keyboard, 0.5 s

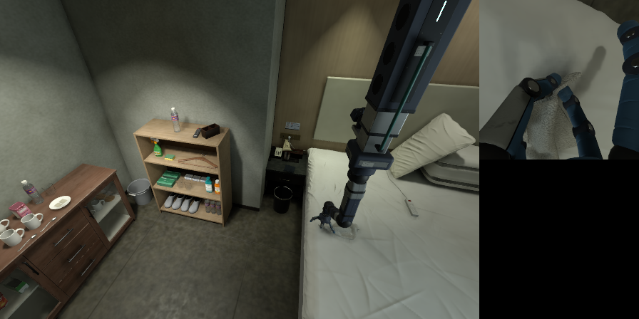R 671 1502 1100, 0 100 0, 59 0 81, 0, tips 0 -7 149, 90 0 145, -2 8 148, -101 0 140. Base. Camera 1529, 0 60 80, 100 0 0

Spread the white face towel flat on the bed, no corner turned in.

> a18 r3 w37 e4
